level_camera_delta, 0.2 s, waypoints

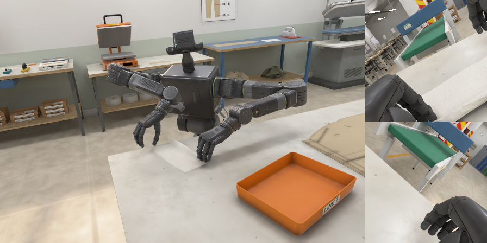R -174 511 990, -17 97 -18, -81 -24 -53, 41, tips 15 19 125, 21 75 126, 4 75 125, -13 75 122, -27 77 109. L 40 536 903, -38 92 -10, 74 37 56, 0, tips 14 -36 125, 21 -51 126, 4 -51 126, -13 -47 122, -27 -48 109. Camera 1407, -2 39 92, 100 6 0

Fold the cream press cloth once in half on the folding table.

R495515494497490503499t500501500i500500500m500499500r500500500l500500500 L500500500500500500500t502483494i499510496m500506497r500499500l500500500
